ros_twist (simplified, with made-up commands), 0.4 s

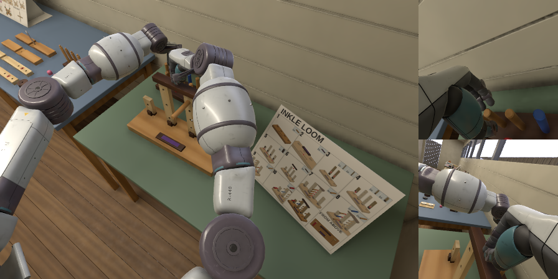R 801 413 1085, -11 34 -94, 24 92 30, 0, tips 19 57 151, 25 67 156, 9 56 79. L 957 700 903, 1 0 -100, -72 -70 0, 31, tips 21 -32 153, 34 -83 155, 9 -84 155. Base. Camera 479 -179 1637, 36 46 -81, 77 -64 -3

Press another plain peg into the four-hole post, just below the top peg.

right_twist: {linear: {x: 0.000, y: 0.000, z: 0.000}, angular: {x: 0.00, y: 0.00, z: 0.00}}
right_gripper: {position: 0.000}
right_thumb: {thumb_x: 0.000, thumb_y: 0.000, thumb_z: 0.000}
right_index: {index_x: 0.000, index_y: 0.000, index_z: 0.000}
right_middle: {middle_x: 0.000, middle_y: 0.000, middle_z: 0.000}
left_twist: {linear: {x: -0.007, y: -0.004, z: -0.005}, angular: {x: 0.00, y: -0.01, z: 0.00}}
left_gripper: {position: 0.031}
left_thumb: {thumb_x: 0.000, thumb_y: 0.000, thumb_z: 0.000}
left_index: {index_x: 0.000, index_y: 0.000, index_z: 0.000}
left_middle: {middle_x: 0.000, middle_y: 0.000, middle_z: 0.000}
cmd_vel: {linear: {x: 0.000, y: 0.000}, angular: {z: 0.000}}
